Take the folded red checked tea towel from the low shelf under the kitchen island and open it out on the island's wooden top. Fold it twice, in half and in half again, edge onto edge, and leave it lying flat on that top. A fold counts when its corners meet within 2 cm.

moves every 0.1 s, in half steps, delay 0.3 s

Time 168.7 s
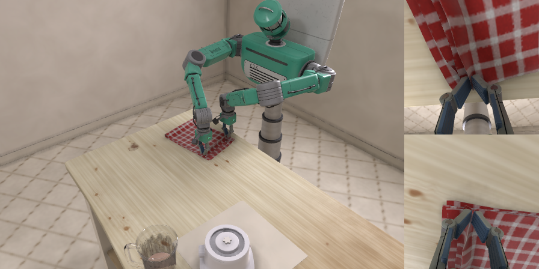C536 R498777599500600500427500568003e486687676 L529776636500600500428500569003e570679576

R502506502500500500510 L500508502500500500510
R502512502500500500522 L500516502500498500522
R502510502500498500500 L502514502
R504500499498498500534 L506504501500498502537
R508500498 L509500496
R511500494500498500500 L512502491
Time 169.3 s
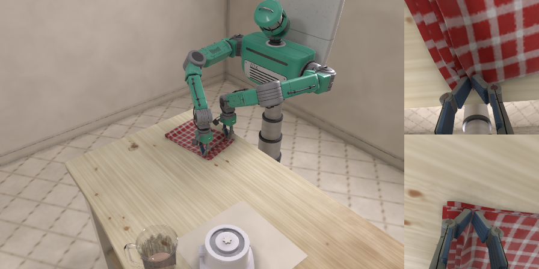C536 R498778599500600500427500568007e487688676 L529778636501600500427500569003e569680576

R514500491 L514500489
R516500490 L516500489500498498500
R513500493 L514500491
R511494496500498500500 L511494494
R508464498 L507464496e514486487
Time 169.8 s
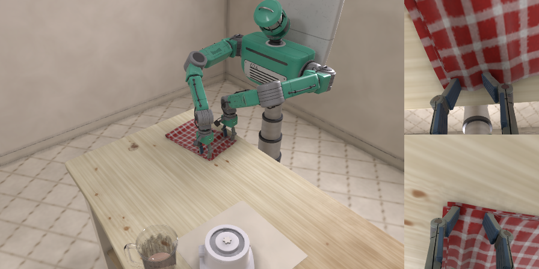C536 R500778598500600500426500567041e488689674 L531778635500600501427499568039e570680575

R504430499500500500507e493468508 L504432499500498500507e520468486
R500408502e490456512 L504410499e522452489
R499408506500500500525e494454511 L504408499498500500525e525448491
R497408507500500500500e496454511 L504410497e527450490
R495410505500502500527e497458513 L505410495500500500540e530454488
